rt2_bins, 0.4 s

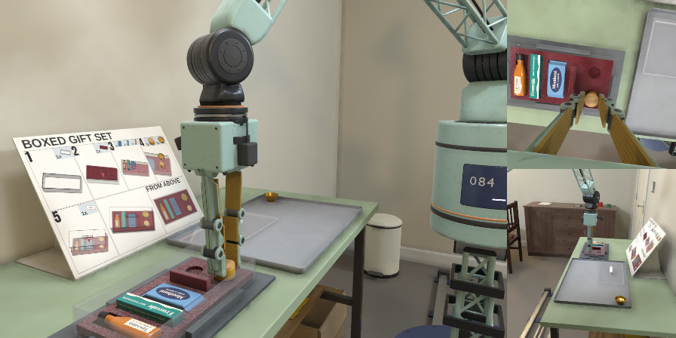R 802 -414 61, 0 0 -100, -100 -1 0, 34. Base. Camera 1323 -53 328, -85 -49 -17, -50 87 -1

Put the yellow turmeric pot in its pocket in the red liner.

0 128 128 122 128 128 128 221 128 128 128
